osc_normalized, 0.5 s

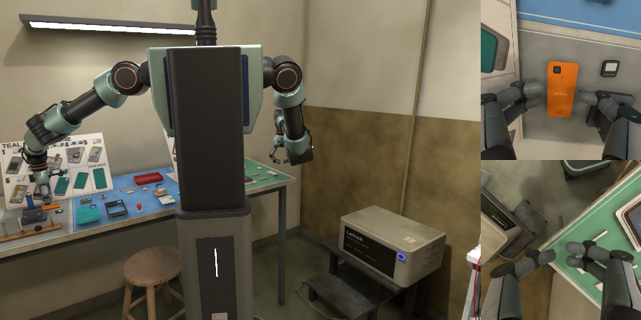R 490 -321 95, 0 0 -100, 20 98 0, 13, tips 0 -15 130, 12 14 130, -12 15 131. L 313 724 25, 0 0 -100, -85 -52 0, 47, tips 0 33 130, 12 -31 131, -12 -31 131. Base. Camera -872 -36 511, 96 -6 -27, -7 -100 -3

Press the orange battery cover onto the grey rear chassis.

[0.000, 0.000, 0.000, 0.000, 0.000, 0.000, 0.80, 0.000, 0.000, 0.000, 0.000, 0.000, 0.000, 0.000, 0.000, 0.000, -0.027, 0.055, -0.064, 0.010, -0.001, -0.013, 0.25, 0.000, 0.000, 0.000, 0.000, 0.000, 0.000, 0.000, 0.000, 0.000, 0.000, 0.000, 0.000]
